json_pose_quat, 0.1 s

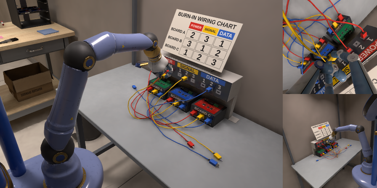R 633 35 1053, 54 10 -84, 82 19 55, 22, tips 0 28 101, 14 4 144, -14 4 144. Base. Camera -133 -618 1569, 59 61 -53, 73 -68 3
{"arm": {"position": [0.633, 0.035, 1.053], "rotation": [0.186, 0.600, 0.747, 0.216], "gripper": 0.022, "thumb": [0.000, 0.028, 0.101], "index": [0.014, 0.004, 0.144], "middle": [-0.014, 0.004, 0.144]}, "base": [0.000, 0.000, 0.000]}

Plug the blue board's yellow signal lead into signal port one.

{"arm": {"position": [0.664, 0.025, 1.041], "rotation": [0.203, 0.644, 0.709, 0.206], "gripper": 0.008, "index": [-0.002, 0.002, 0.136], "middle": [0.002, 0.002, 0.136]}}
